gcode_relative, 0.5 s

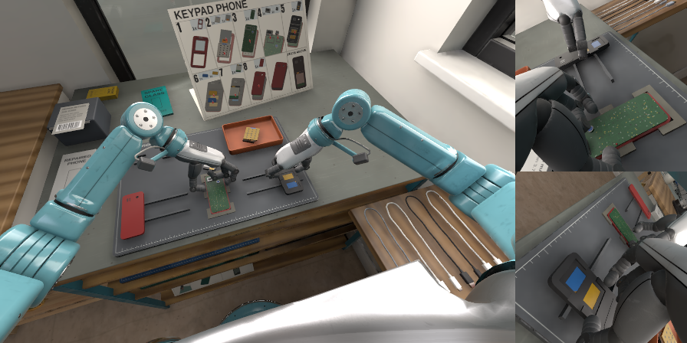R 430 -182 18, 16 1 -99, -2 100 0, 27, tips 16 19 107, 17 76 108, 6 45 63. L 442 2 12, -35 -1 -94, -2 100 -1, 30, tips 16 -16 107, 16 -78 107, 6 -44 74. Base. Camera 142 -20 480, 56 -16 -81, -28 -96 0

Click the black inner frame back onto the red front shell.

T1 G91 G1 X0.0 Y0.0 Z0.0 A0.0 B0.0 C0.0 S11.3
T2 G91 G1 X0.1 Y0.6 Z10.3 A0.0 B0.0 C0.0 S29.9
